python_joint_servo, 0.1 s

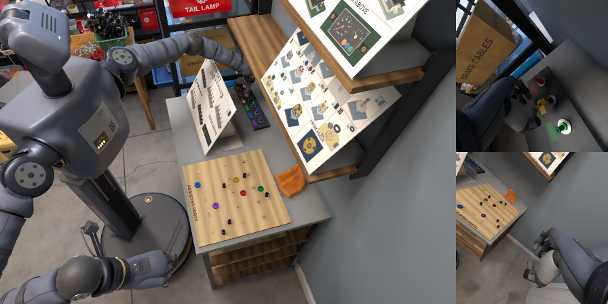R joints 36 78 -19 123 92 -73 -1, 441 -300 352, 0 0 -100, 76 64 0, 11, tips 17 28 107, 17 66 108, 6 43 74, -10 40 66, -21 39 60. L joints 62 67 -97 50 78 -77 117, 384 680 53, -2 -19 -98, 64 -76 14, 10, tips 17 -29 107, 18 -64 108, 6 -44 74, -10 -40 66, -22 -39 60. Torso joints 791. Base. Camera 662 -400 1082, -19 55 -81, 95 31 -1
right.servo_j([0.631, 1.354, -0.336, 2.141, 1.603, -1.274, -0.024])
right.gripper.move(0.011)
right.move_thumb(0.017, 0.028, 0.107)
right.move_index(0.017, 0.066, 0.108)
right.move_middle(0.006, 0.043, 0.074)
right.move_ring(-0.010, 0.040, 0.066)
right.move_little(-0.021, 0.039, 0.060)
left.servo_j([1.083, 1.168, -1.687, 0.878, 1.361, -1.349, 2.041])
left.gripper.move(0.010)
left.move_thumb(0.017, -0.029, 0.107)
left.move_index(0.018, -0.064, 0.108)
left.move_middle(0.006, -0.044, 0.074)
left.move_ring(-0.010, -0.040, 0.066)
left.move_little(-0.022, -0.039, 0.060)
torso.move(0.791)
base.move(0.000, 0.000, 0.000)

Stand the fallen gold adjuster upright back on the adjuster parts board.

right.gripper.move(0.012)
right.move_middle(0.006, 0.043, 0.073)
right.move_little(-0.021, 0.039, 0.059)
left.servo_j([1.082, 1.165, -1.685, 0.872, 1.364, -1.352, 2.045])
left.gripper.move(0.008)
left.move_index(0.018, -0.063, 0.108)
left.move_middle(0.005, -0.044, 0.074)
left.move_little(-0.021, -0.039, 0.060)
